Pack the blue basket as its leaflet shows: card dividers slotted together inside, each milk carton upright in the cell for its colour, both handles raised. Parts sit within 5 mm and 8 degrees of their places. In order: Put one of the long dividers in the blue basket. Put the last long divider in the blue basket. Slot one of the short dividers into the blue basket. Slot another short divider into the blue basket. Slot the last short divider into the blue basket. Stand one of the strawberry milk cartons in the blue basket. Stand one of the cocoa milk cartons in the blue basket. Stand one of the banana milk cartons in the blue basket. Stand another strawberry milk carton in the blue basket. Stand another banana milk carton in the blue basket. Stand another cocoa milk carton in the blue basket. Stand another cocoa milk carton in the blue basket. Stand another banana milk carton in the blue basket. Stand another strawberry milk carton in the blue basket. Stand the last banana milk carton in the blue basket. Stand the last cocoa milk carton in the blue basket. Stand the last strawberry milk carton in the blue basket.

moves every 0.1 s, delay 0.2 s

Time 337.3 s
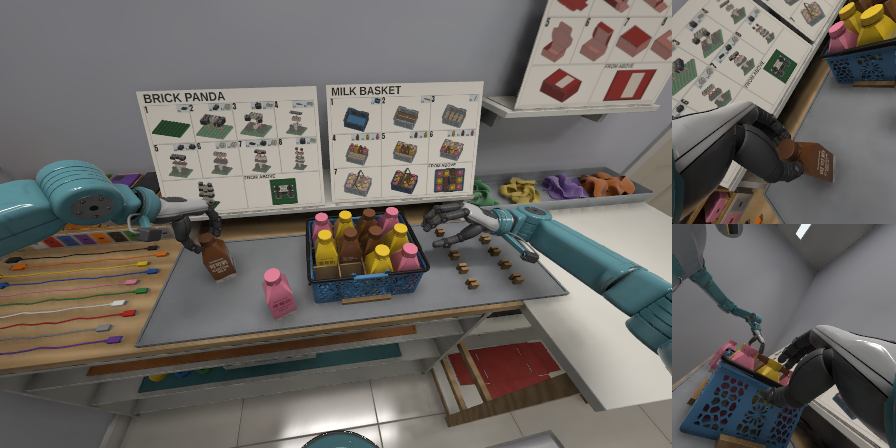C544 R558596339417554490445418514044t515517624i521576626m504576625e616575276 L428595335500600500465500406036t515480624i521429625m504429626e376545254

Lt500496500i500505500m500506500
Lt500495500i500499500m500506500
Lt500499500i500501500m500501500
Lt500488497i500508498m500504498
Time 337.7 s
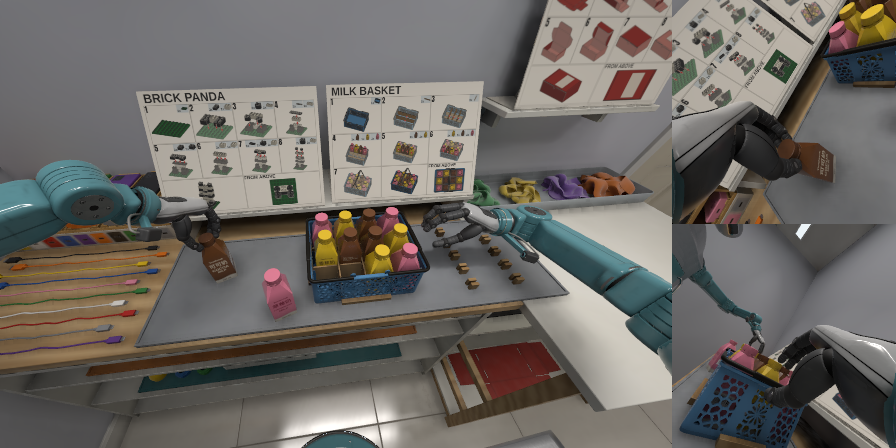C544 R558596339417554490445418514044t515517624i521576626m504576625e616575276 L428595336500600500465500406026t516476625i521433626m504436626e376545254

Lt501480494i499514496m500507496
Lt501482495i499512497
Lt502480494i499514496m501508497
Lt502479494
L500499500t502479493i500514495
L500498500t501478493m501508496
L500496501i499515495
L500494501t502476492i499516495m500509496
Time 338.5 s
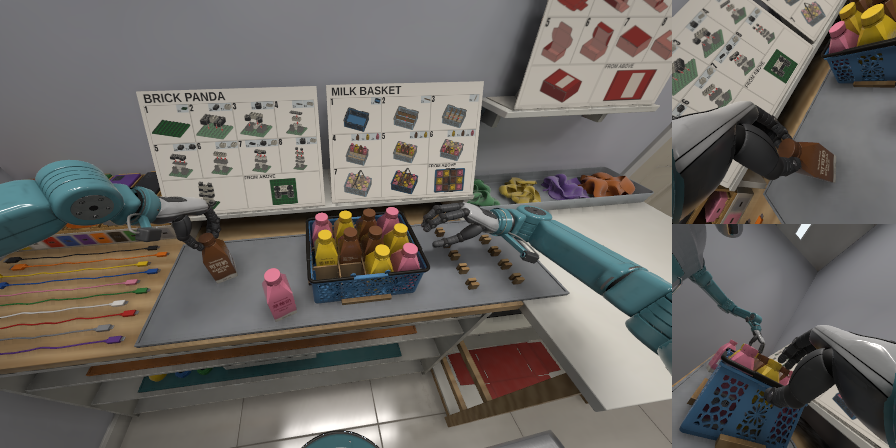C544 R558596339417554490445418514044t515517624i521576626m504576625e616575276 L427595335500600500466500406023t516473624i521434625m504437626e376545254

L500494500t503474490i499518494m500510496
L500495500t503472490
Li498519493
L501497500t503473490
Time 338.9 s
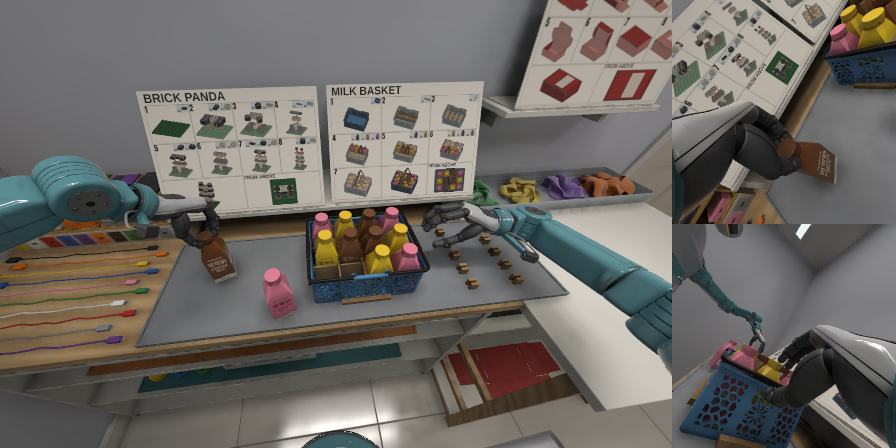C544 R558596339417554490445418514044t515517624i521576626m504576625e616575276 L427594336500600500465500406022t515472624i522434625m504437625e376544254

hold
hold
L499495500
L499489499
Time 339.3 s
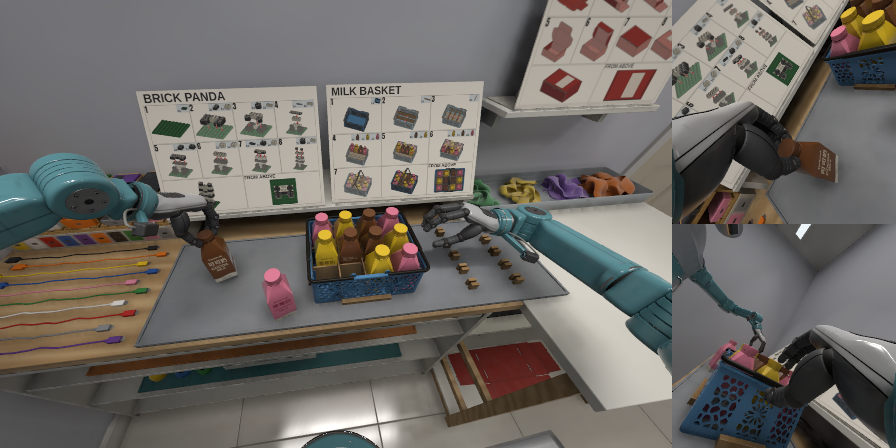C544 R558596339417555490445418514044t515517624i521576626m504576625e616575276 L428593336500600500465500406022t516472624i521434625m504438625e376544254

L499483499
L500479499
L501475500
L501473500
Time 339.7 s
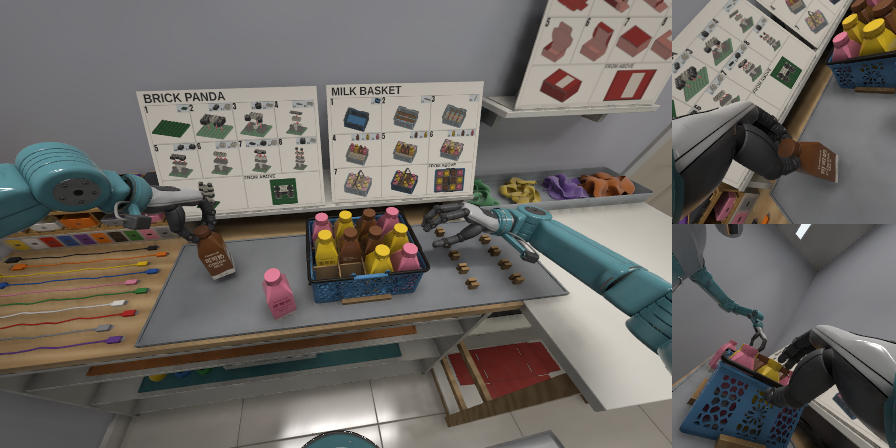C544 R558596339417554490445418514044t515517624i521576626m504576625e616575276 L427588335500600500465500406022t516472624i521434625m504438625e376542254

L501473500
L500473501
L500472501
L500471500e502486502
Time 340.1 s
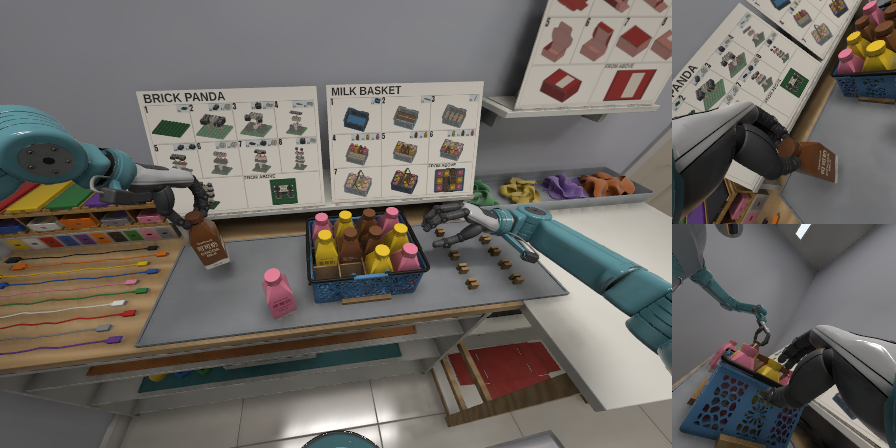C544 R558596339417554490445418514044t515517624i521576626m504576625e616575276 L428577335500600500465500406022t516472624i521434625m504438625e376539254

L499471500e502486501
L498473500e503488502
L500475500
L501480500
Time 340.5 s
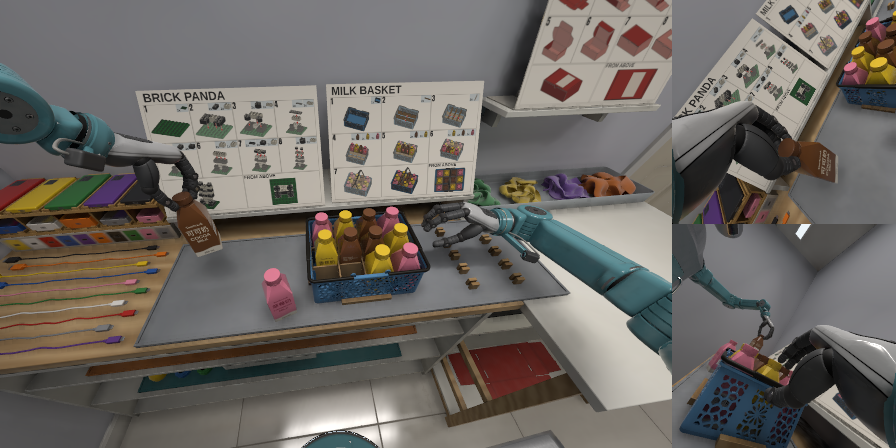C544 R558596339417554490445418514044t515517624i521576626m504576625e616576276 L427565336501600500466501406022t516472624i521434625m504438625e377534255

L501485500
L500489501
L504494500
L509497499500501500500
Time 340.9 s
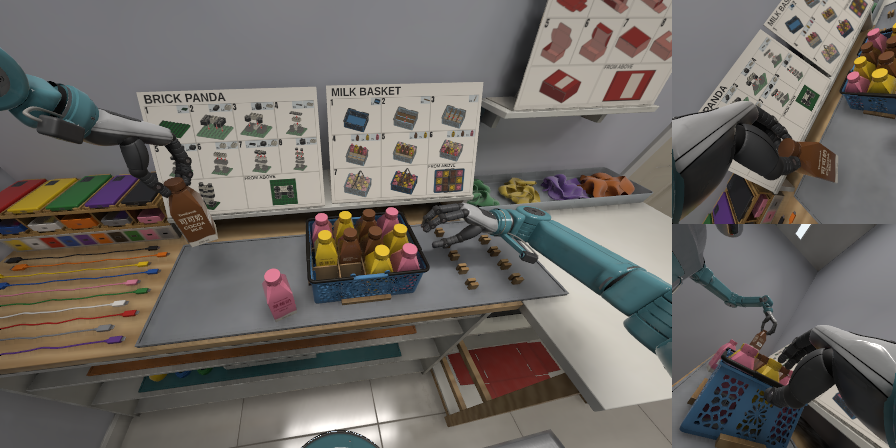C544 R558597340417554490445418514044t515517624i521576626m504576625e616576276 L427558336500600500465500406022t516472624i521434625m504438625e378531256

L514499498500502500500
L517499498500502500500
L520499497500502500500
L522498496500503500500
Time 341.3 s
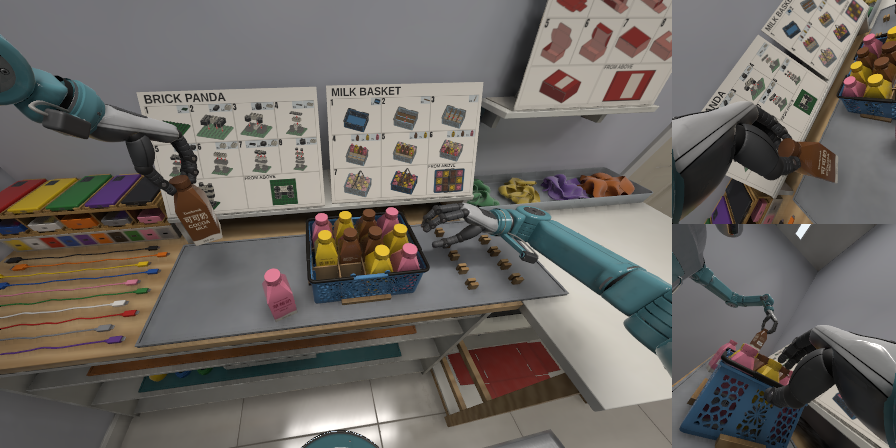C544 R558597340417555490445418514044t515517624i521576626m504576625e616576276 L431557335500600500464500407022t516472624i521434625m504438625e379530258

L522498497500503500500
L521499497500503500500e507495508
L522500497500503500500e507495508
L522500496500503499500e507496508
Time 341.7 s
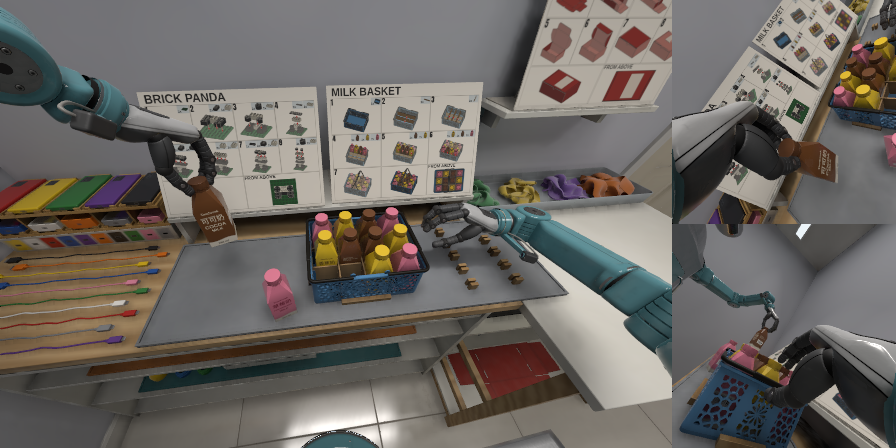C544 R558597340417555490445418514044t515517624i521576626m504576625e616576276 L441557334500600500460500408022t516472624i521434625m504438625e382529261

L522500497500503500500
L522498497500502500500
L523497497500502500500
L522497497500503500500
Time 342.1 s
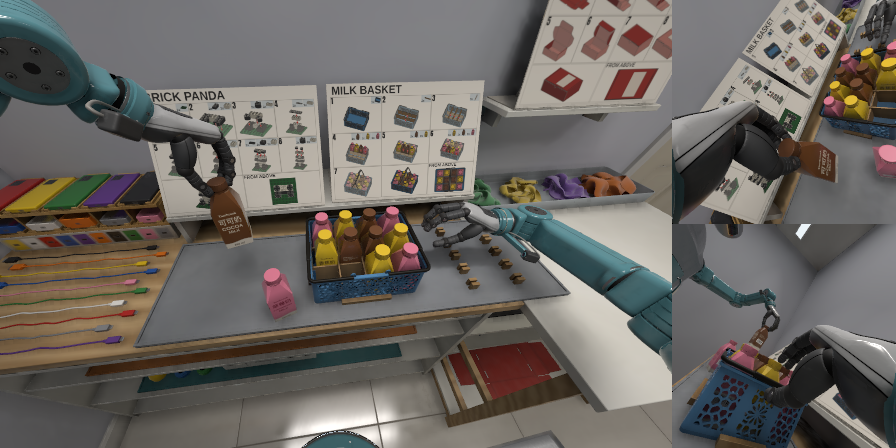C544 R558596339417554490445418514044t515517624i521576626m504576625e616575276 L450557332500600500456500410022t516472624i521434625m504438625e385527264

L522498497500503500500
L522500497500503499500
L522500497500503499500
L522500496500503500500
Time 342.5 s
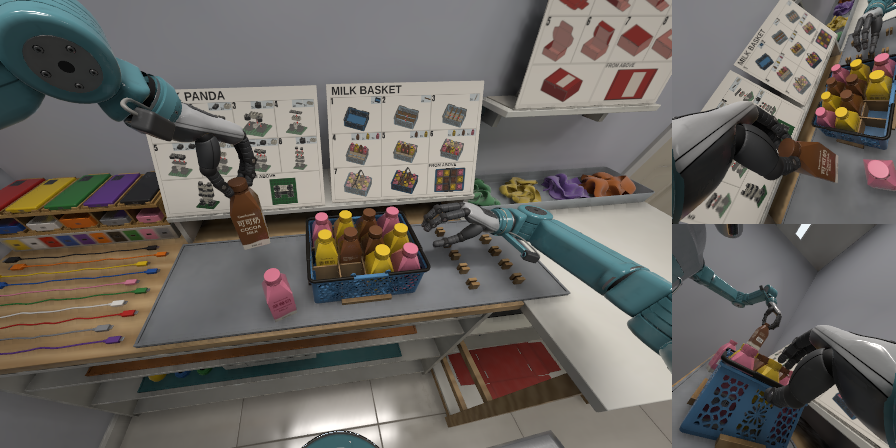C544 R558596339417555490445418514044t515517624i521576626m504576625e616575276 L459556331500600500453500412022t516472624i521434625m504438625e389525269

L523500496500503500500t501473490i499520493
L523500497500502500500
L522500498500502500500e512494508
L522500498500503500500
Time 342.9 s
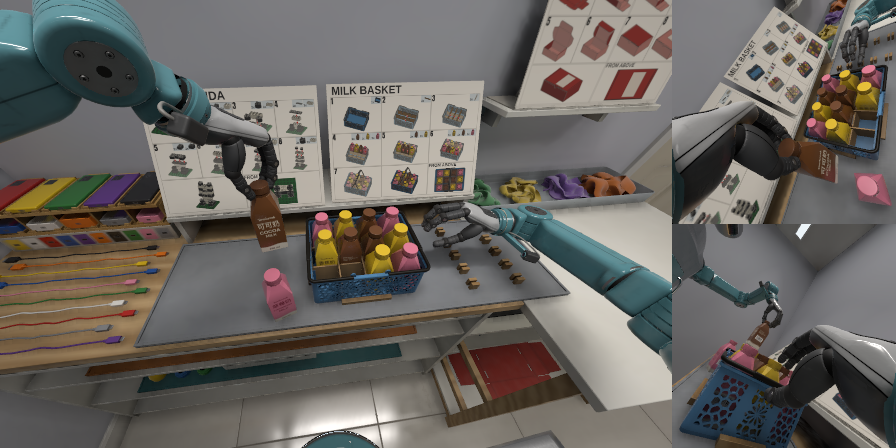C544 R558596339417555490445418514044t515517624i521576626m504576625e616575276 L469556330500600500449500414022t515472624i521434625m504438625e394525273

L522499497500503500500
L522498496500503500500
L522498497
L523499497501503499500
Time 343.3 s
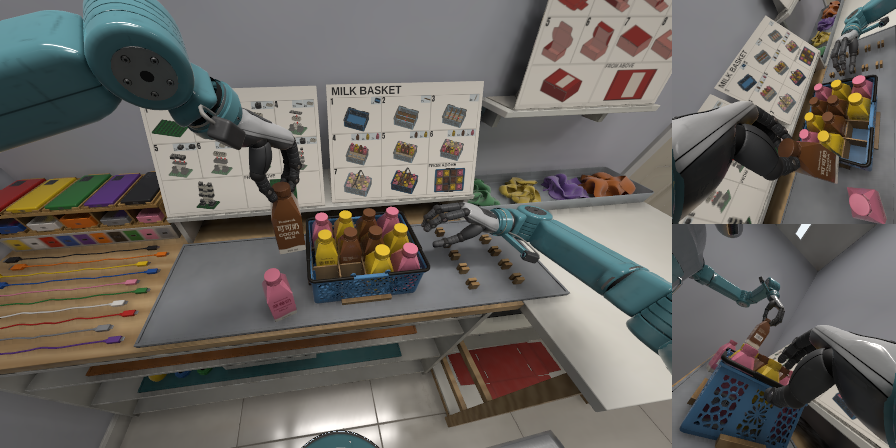C544 R558596339417555490445418514044t515517624i521576626m504576625e616575276 L478557329500600500446500416022t515472624i521434625m504437625e400523277

L523499498501503499500
L523498498500503500500
L523498498500502500500
L523498496500503500500
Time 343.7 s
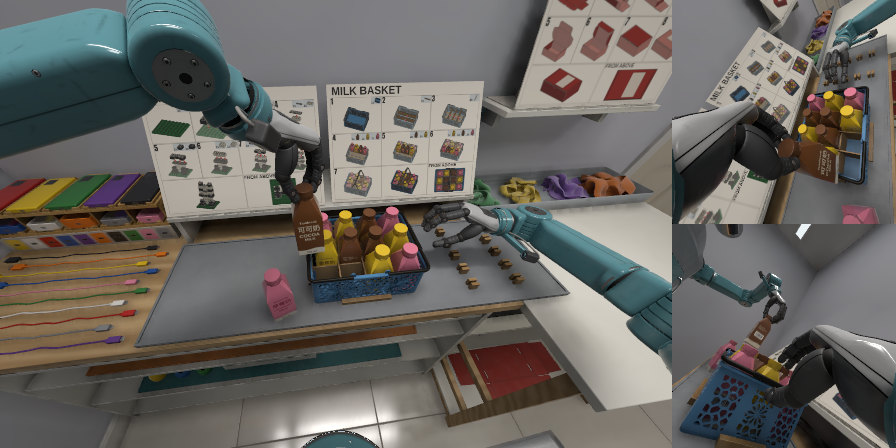C544 R558596339417555490445418514044t515517624i521576626m504576625e616575276 L488557328501600500443501418022t515472624i521434625m504437625e406522281

L522499495500503500500
L521500495500503500500e515495505
L514500497
hold
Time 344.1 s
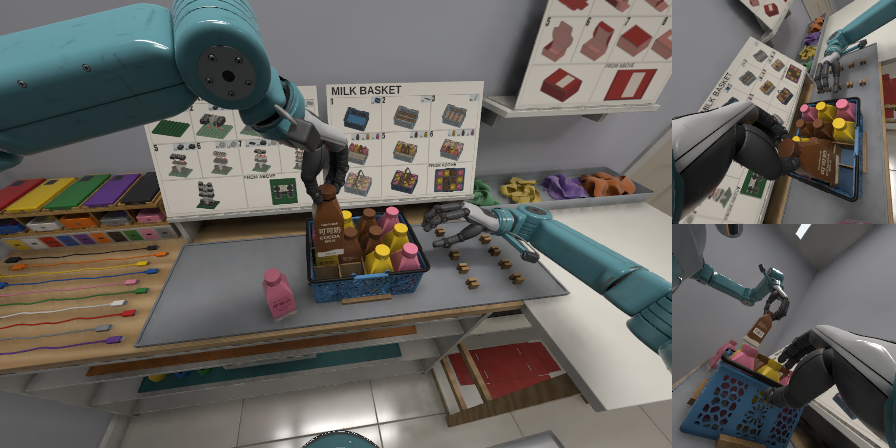C544 R558596339417555490445418514044t515517624i521576626m504576625e616575276 L498556326500600500439500420022t515472624i521434625m504437625e413521284

Lt503473490
hold
L501499500
L509500499500501500500
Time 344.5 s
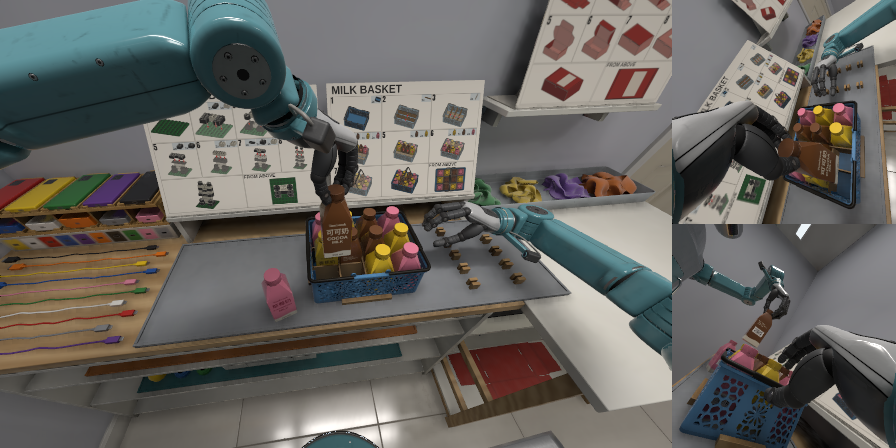C544 R558595339417555490445418514044t515517624i521576626m504576625e617575276 L500556325500600500439500421022t515472624i521434625m504437625e416520285

L518501498500502500500
L521502497500503500500
L519503498
L514508498500502500500
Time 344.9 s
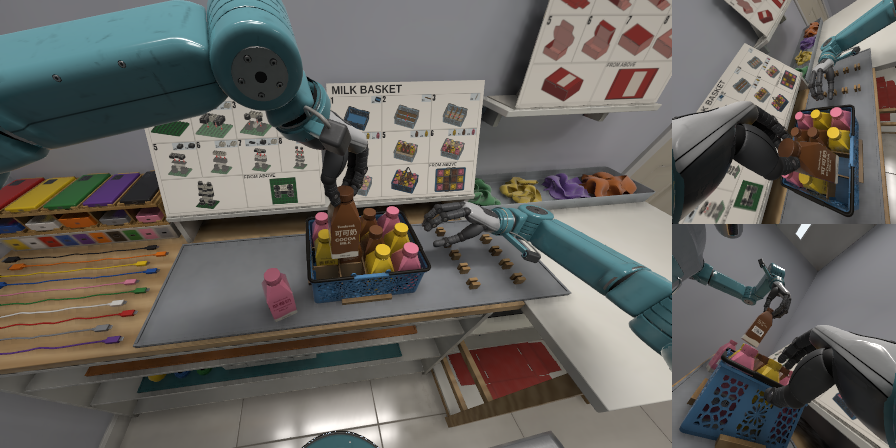C544 R558595339417555490445418514044t515517624i521576626m504576625e616575276 L505556325500600500437500422022t515472624i521434625m504437625e419520286

L509513498
L503515499
L501514499
L500510499
